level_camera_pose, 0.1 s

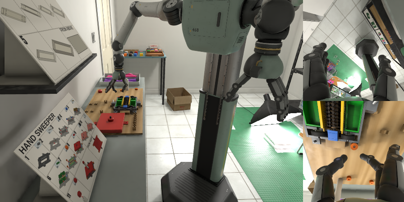R -231 518 1340, -4 100 -1, -97 -4 -25, 31, tips 0 -25 145, 23 92 138, 0 24 146, -23 89 140. L 296 242 515, 0 100 0, -72 0 69, 126, tips 0 76 145, 23 -74 147, 0 -74 147, -23 -74 147. Base. Camera 1400, 0 41 91, 100 0 0
R442629585496600499403496475031t500500500i500500500m500500500r500500500 L574560379500600500428500569126t500500500i500500500m500500500r500500500 B500500500

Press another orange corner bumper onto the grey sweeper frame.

R441628595496600497416496445039t500496500i500506496m500504500r500512491
